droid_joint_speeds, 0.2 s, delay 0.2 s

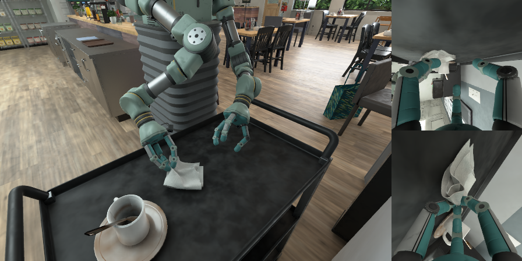R joints 69 -13 131 110 141 108 23, 474 -369 853, 77 1 -64, 63 -13 77, 1, tips 0 -6 148, 9 6 148, -7 6 148. L joints 31 2 -49 74 -141 49 74, 528 -173 877, 32 -78 -53, 70 58 -42, 70, tips 0 43 146, 37 -22 147, -37 -22 146. Torso joints 490. Camera 862 -554 1279, -65 49 -57, 62 79 -2

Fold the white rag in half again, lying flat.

[-0.06, 0.03, 0.00, -0.04, 0.01, 0.03, -0.02, 0.73, 0.000, 0.000, 0.000, 0.000, 0.000, 0.000, 0.000, 0.000, 0.000, 0.00, 0.00, 0.00, 0.00, 0.00, 0.00, 0.00, 0.51, 0.000, 0.000, 0.000, 0.000, 0.000, 0.000, 0.000, 0.000, 0.000, 0.000]
